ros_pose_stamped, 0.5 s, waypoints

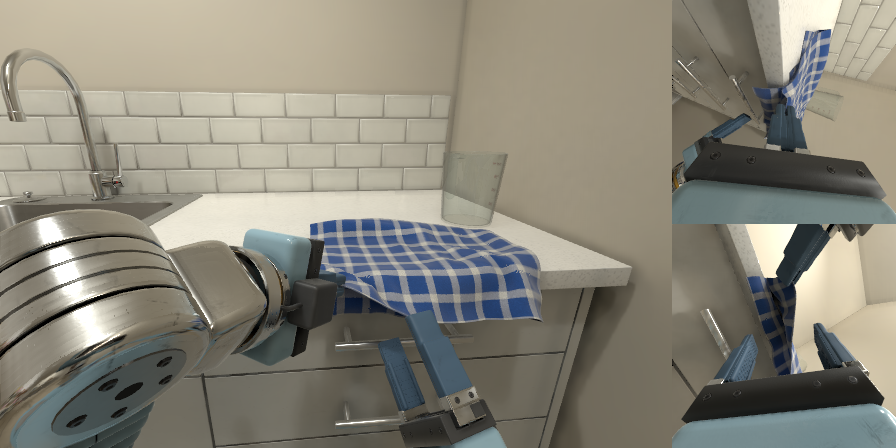R 81 360 869, -22 78 59, 15 -57 81, 80. L -2 385 928, 50 78 -37, 20 32 93, 2. Camera -21 95 1087, 9 95 -29, 100 -9 0
right_pose: {position: {x: 0.0815, y: 0.3597, z: 0.8687}, orientation: {x: 0.062, y: -0.451, z: -0.883, w: 0.117}}
right_gripper: {position: 0.0798}
left_pose: {position: {x: -0.0022, y: 0.3854, z: 0.9282}, orientation: {x: 0.233, y: 0.796, z: 0.536, w: 0.158}}
left_gripper: {position: 0.0019}

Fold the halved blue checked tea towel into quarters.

right_pose: {position: {x: 0.0767, y: 0.3652, z: 0.8689}, orientation: {x: 0.060, y: -0.451, z: -0.883, w: 0.117}}
left_pose: {position: {x: -0.0029, y: 0.3853, z: 0.9287}, orientation: {x: 0.236, y: 0.795, z: 0.536, w: 0.160}}
left_gripper: {position: 0.0000}
